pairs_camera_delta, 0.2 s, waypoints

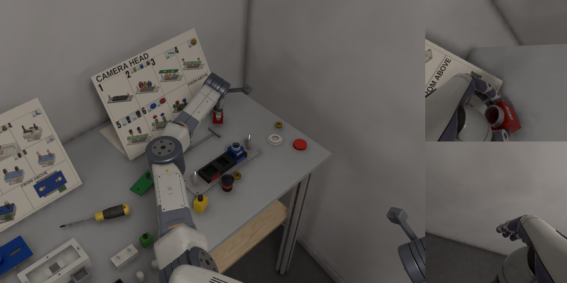R 435 291 868, 0 70 72, 95 -21 21, 96, tips 15 -12 123, 21 106 124, 4 106 125, -13 107 122, -28 104 102. L 19 -105 1566, 0 70 72, 4 72 -70, 34, tips 15 -21 125, 24 -69 126, 6 -70 125, -10 -40 59, -21 -40 54. Base. Camera 1097, 0 -70 -72

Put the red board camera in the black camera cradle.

R: position x=+0 y=+0 z=-1 | L: position x=-3 y=+5 z=-32 rotation rx=+0.5 ry=+4.1 rz=+4.6 grip=-14 thumb thumb_x=+3 thumb_y=-32 thumb_z=-10 index index_x=-2 index_y=+18 index_z=-5 middle middle_x=-1 middle_y=+16 middle_z=-6 ring ring_x=+0 ring_y=-1 ring_z=-2 little little_x=+0 little_y=-1 little_z=-2 | base forward=+0 left=+0 turn_left=+0.0
